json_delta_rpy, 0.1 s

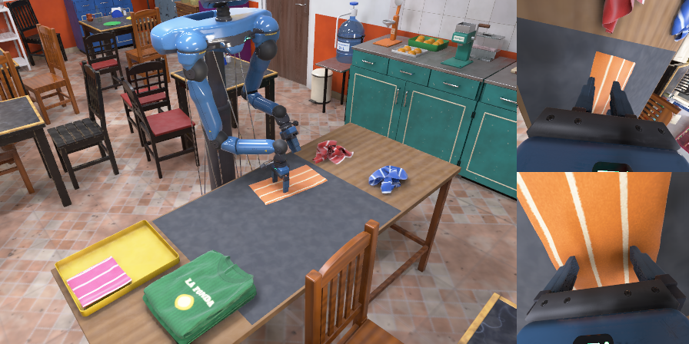R 423 -8 814, 0 0 -100, -98 20 0, 94. L 328 198 896, 59 0 -81, 81 0 59, 30. Base. Camera 1606 -1106 1981, -64 52 -56, 65 76 -3

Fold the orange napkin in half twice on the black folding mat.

{"right": {"position": {"x": -0.2, "y": -0.4, "z": -1.2}, "rotation": {"roll": 0.0, "pitch": 0.0, "yaw": -0.4}}}
